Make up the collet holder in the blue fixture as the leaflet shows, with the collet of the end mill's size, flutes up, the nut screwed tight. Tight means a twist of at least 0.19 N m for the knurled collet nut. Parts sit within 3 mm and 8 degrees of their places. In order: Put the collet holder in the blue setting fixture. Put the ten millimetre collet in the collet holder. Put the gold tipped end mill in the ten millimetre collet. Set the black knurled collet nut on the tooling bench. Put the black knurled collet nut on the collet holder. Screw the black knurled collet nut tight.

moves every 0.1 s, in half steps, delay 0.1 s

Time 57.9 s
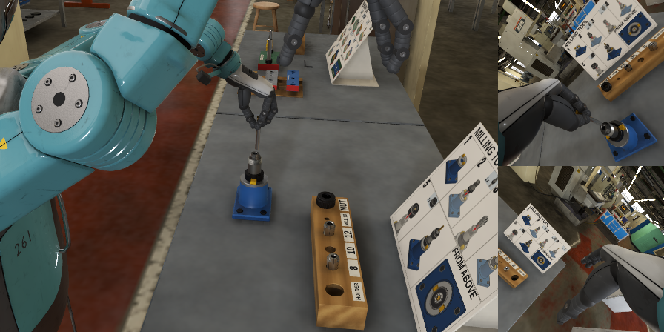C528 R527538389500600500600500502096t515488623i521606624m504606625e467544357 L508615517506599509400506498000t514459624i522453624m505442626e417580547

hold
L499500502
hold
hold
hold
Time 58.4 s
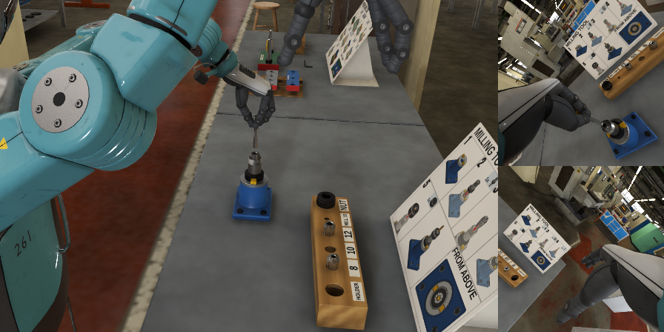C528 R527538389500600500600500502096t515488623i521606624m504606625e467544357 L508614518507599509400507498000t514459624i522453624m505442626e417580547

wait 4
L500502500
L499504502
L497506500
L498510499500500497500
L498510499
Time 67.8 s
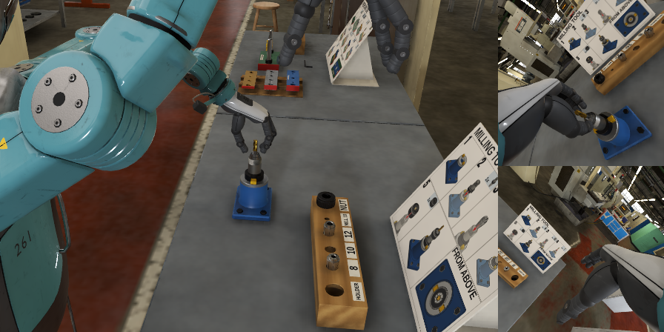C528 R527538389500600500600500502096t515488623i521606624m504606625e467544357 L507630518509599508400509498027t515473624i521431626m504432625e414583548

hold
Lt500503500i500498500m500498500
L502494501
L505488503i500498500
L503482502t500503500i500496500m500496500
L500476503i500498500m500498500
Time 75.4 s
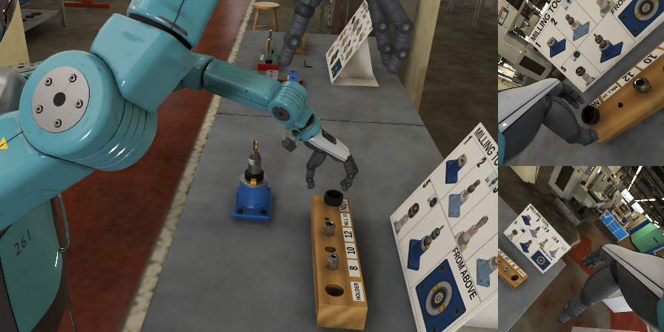C528 R527538389500600500600500502096t515488623i521606624m504606625e467544357 L550644501500599512400500498060t515491624i521416626m504416625e459584522

L507506497523500502500e520488475
L510506497526500501500
L510506497527500500500
L508506499526500499500
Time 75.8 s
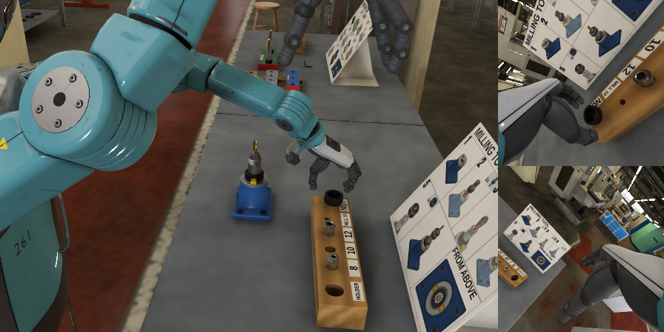C528 R527538389500600500600500502096t515488623i521606624m504606625e467544357 L552645501499595532400500498060t515491624i521416626m504416625e463583516

L506508499524500500500
L504508498523500502500
L507508497522500501500
L507506497517500500500
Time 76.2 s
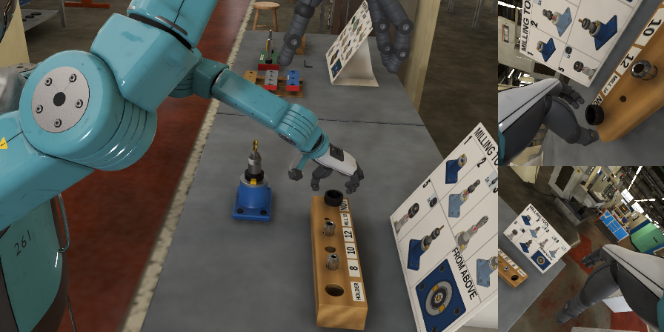C528 R527538389500600500600500502096t515488623i521606624m504606625e467544357 L554646502499588547400500498060t515491624i521416626m504416625e467583511

L506504499514500500500
L504502501512500501500
L503504500507500500500
L500502500
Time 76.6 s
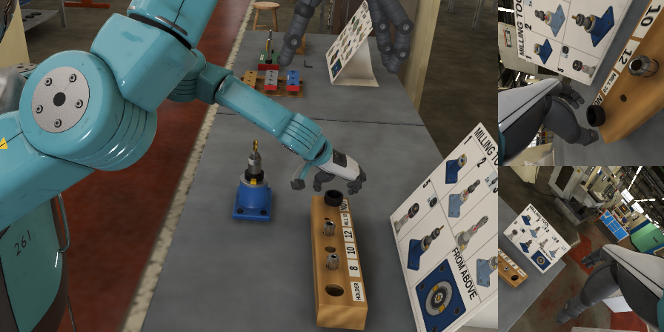C528 R527538389500600500600500502096t515488623i521606624m504606625e467544357 L555647502499584554400500498060t515491624i521416626m504416625e468584507

hold
hold
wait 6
L500502500t500499500i500501500
L500506500t500498500m500501500
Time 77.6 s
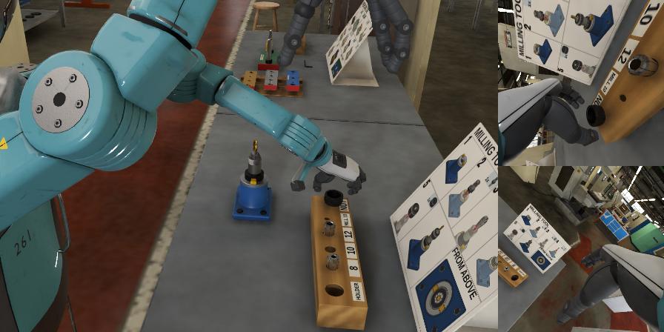C528 R527538389500600500600500502096t515488623i521606624m504606625e467544357 L554647502499584555400500498060t515491624i521416626m504416625e468584507

L500510500t500496500i500502500
L500514500t500498500m500502500
L500516500t500497500i500502500
L500516500t500493500i500504500m500503500
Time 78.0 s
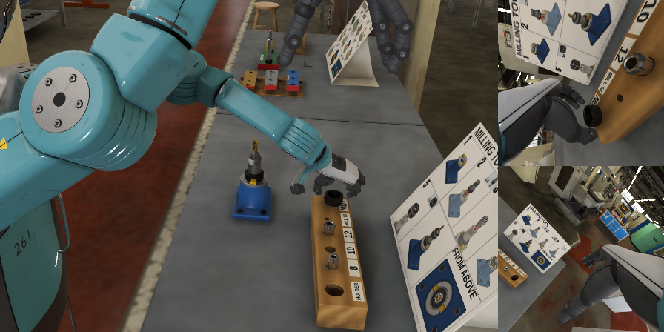C528 R527538389500600500600500502096t515488623i521606624m504606625e467544357 L554649502499584555400500498056t515488624i521417626m504417625e469585507

L499514502t500499500i500501500m500501500
L499512502
L499510502i500500499m500501500
L500508500
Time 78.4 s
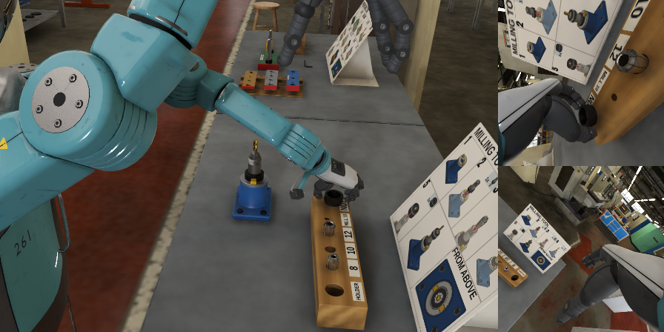C528 R527538389500600500600500502096t515488623i521606624m504606625e467544357 L554652502499584555400500498052t515486624i521419626m504419625e469587507

hold
Li500500501
Li500500501
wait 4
Li500499500
hold
Lt500498500i500501500m500501500
L500502500t500496500i500503500
L500504503t501492499i500506499m500503499
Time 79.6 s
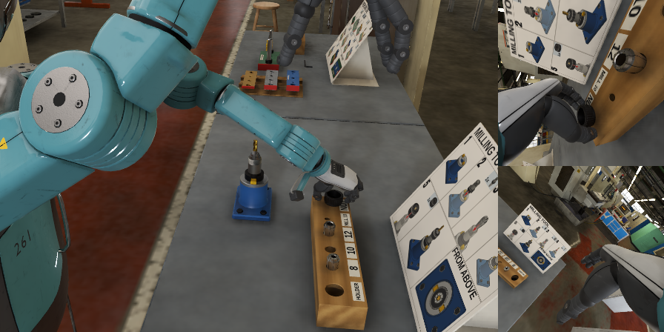C528 R527538389500600500600500502096t515488623i521606624m504606625e467544357 L554653502499584555400500498050t515485624i521420626m504421625e469587507

Lt501487498i500509499m500505499
L499504502t500501500i500501500m500501500
Lt499503501i500499501m500501501
L500504500m500504501
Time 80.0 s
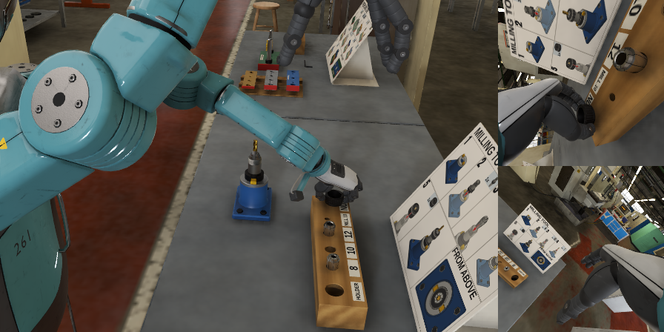C528 R527538389500600500600500502096t515488623i521606624m504606625e467544357 L554653502499584555400501498043t515481624i521424625m504423625e469587507

Li500499500
Lm500505500
Lt500498500i501501500m500501500
Lt501492499i501505500m500502499
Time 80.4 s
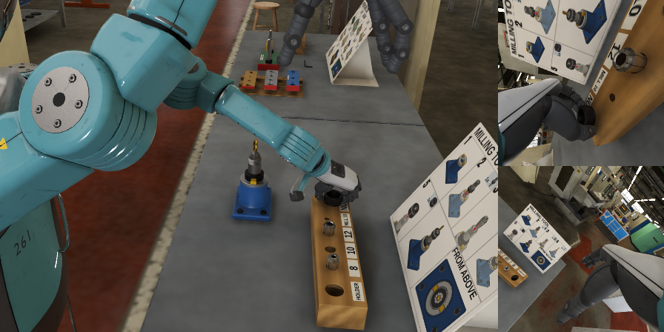C528 R527538389500600500600500502096t515488623i521606624m504606625e467544357 L555653502499584555400501498041t515482625i520425625m504428626e469587507

Lt501485497i500510498m500504498
Lt501481496i500513498m500506498
Lm501507498
Lt501483496i500513498m501508498
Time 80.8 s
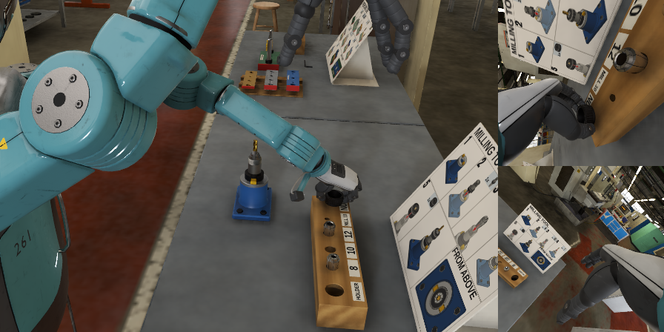C528 R527538389500600500600500502096t515488623i521606624m504606625e467544357 L555653502499584555400501498037t515479624i521427625m504427625e469587507

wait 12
L497502500
L497498500
L497492500
L500486500t500486497i500510498m500507498
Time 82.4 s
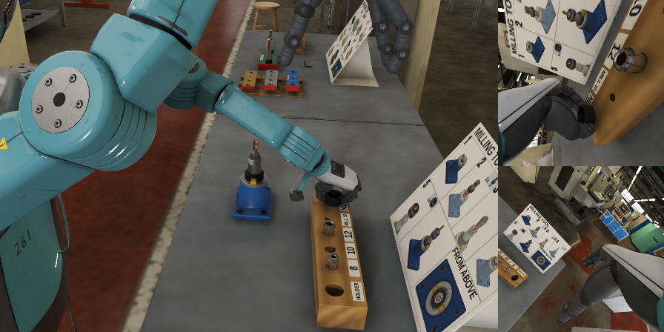C528 R527538389500600500600500502096t515488623i521606624m504606625e467544357 L554653502499584555400500498036t516479624i521428625m504428625e469587507

L503482500t500488498i500508498m500505499
L501484498
L500488500t500487497
L500492500t500484497i499509498m500506498
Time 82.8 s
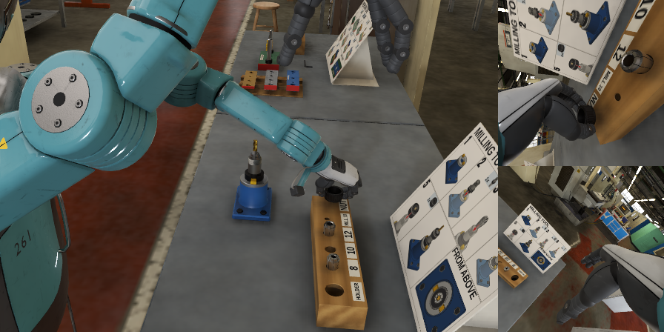C528 R527538389500600500600500502096t515488623i521606624m504606625e467544357 L554650502499584555400500498037t515480624i522428625m504428625e468586507

Lt501482496i499510498m500507498
Li499511498
L501498498t501482496
hold
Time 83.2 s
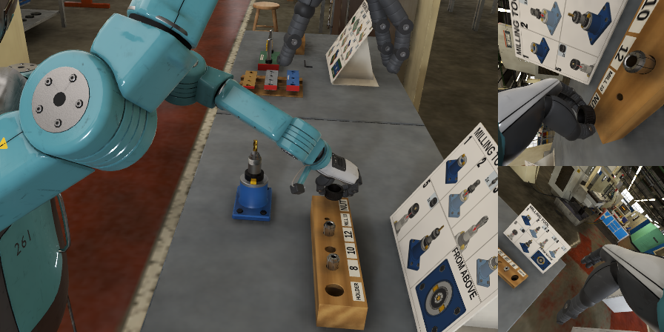C528 R527538389500600500600500502096t515488623i521606624m504606625e467544357 L554649502499584555400500498036t515479624i521428625m504428625e468585507

hold
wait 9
L498498499
L497498498498500499500e499490502
L493494495496498499500
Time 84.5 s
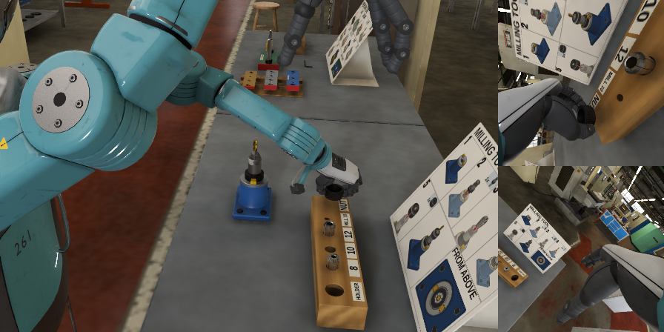C528 R527538389500600500600500502096t515488623i521606624m504606625e467544357 L554649502499584554400500498036t515479624i521428625m504428625e468585507

L491492491493498500500
L490492490488500499500
L488490489487500498500
L484488488484498498500
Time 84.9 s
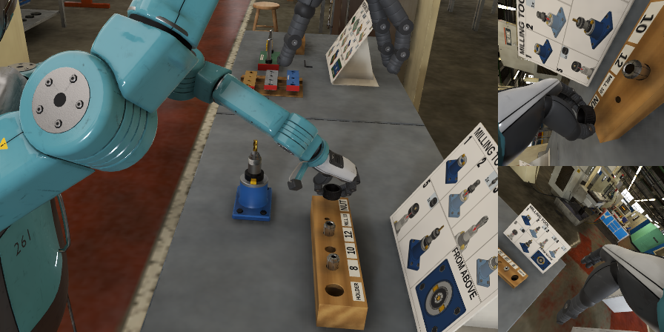C528 R527538389500600500600500502096t515488623i521606624m504606625e467544357 L552647500500588548400501497036t515479624i521428625m504428625e467583511

L480486486481498499500
L480486483480498498500
L478486482480498498500
L476486478477498498500
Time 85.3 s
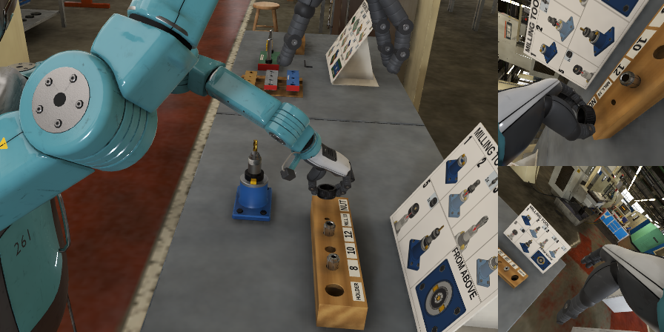C528 R527538389500600500600500502096t515488623i521606624m504606625e467544357 L549645496500593537400502496036t515479624i521428625m504428625e464582515

L475486477474498499500
L472488477472498497500
L469490478472498497500
L469492478472498497500
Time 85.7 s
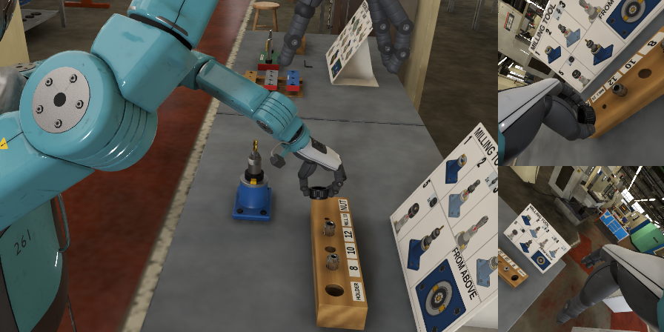C528 R527538389500600500600500502096t515488623i521606624m504606625e467544357 L543643491502598519400503494036t515479624i521428625m504428625e459581521

L471492475470496498500
L470496473470496498500e473502527
L470498473470498498500e470502528
L467500474468498497500
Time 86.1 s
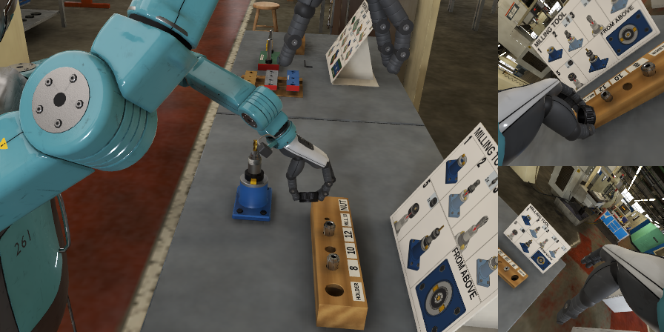C528 R527538389500600500600500502096t515488623i521606624m504606625e467544357 L536642484504600494400503491036t515479624i521428625m504428625e452583529

L467504474468496497500
L467510474468496497500
L469512471468498497500
L469516471468498497500
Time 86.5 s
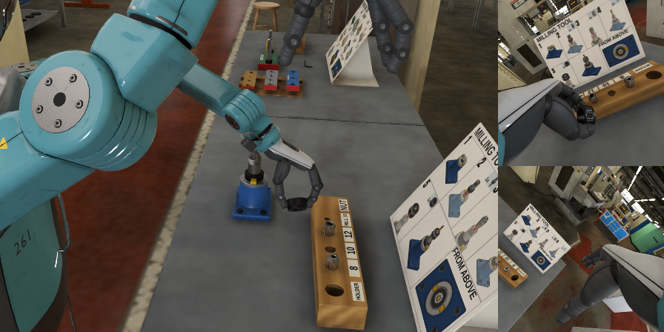C528 R527538389500600500600500502096t515488623i521606624m504606625e467544357 L530643478506596474401503488036t515479624i521428625m504428625e447585533

L470520473468498497500
L469524475471498496500t503482496
L469526475471498496500
L471528475471498496500
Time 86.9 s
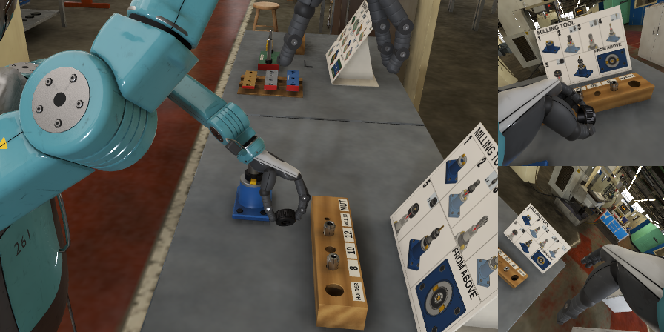C528 R527538389500600500600500502096t515488623i521606624m504606625e467544357 L523648470510587451401503485036t516479624i521428625m504429625e439592538

L473528476472498497500
L474528479472498497500
L474526479472498497500
L474528479475498497500
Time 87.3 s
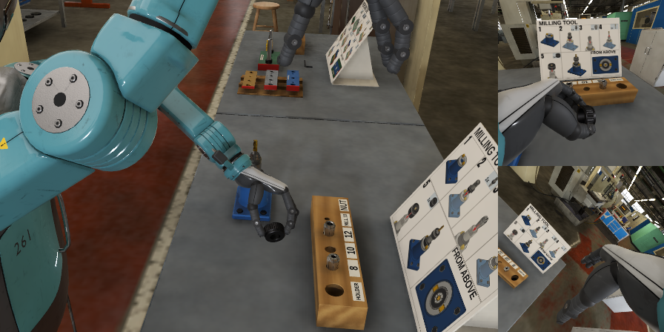C528 R527538389500600500600500502096t515488623i521606624m504606625e467544357 L518652466512576437401502484036t516479624i521428625m504429625e436596539

L476528478478498496500
L480526480480498498500
L483524483481498499500
L483520486484498498500
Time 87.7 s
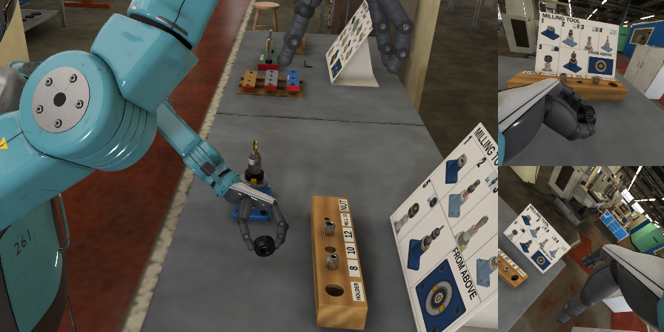C528 R527538389500600500600500502096t515488623i521606624m504606625e467544357 L513658460514564424402500482036t516479624i521428625m504429625e431606539

L485516487486498500500
L488510489488500499500t500482496i500512497
L491508491491500499500
L495506494493498500500
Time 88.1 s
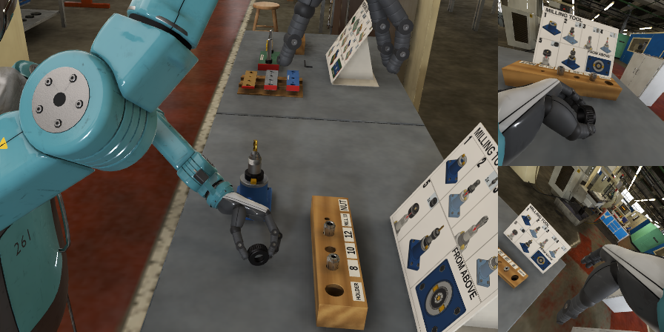C528 R527538389500600500600500502096t515488623i521606624m504606625e467544357 L510660458515557419402500481036t515479624i521428625m504429625e427612539

L495504497496498499500
hold
hold
hold
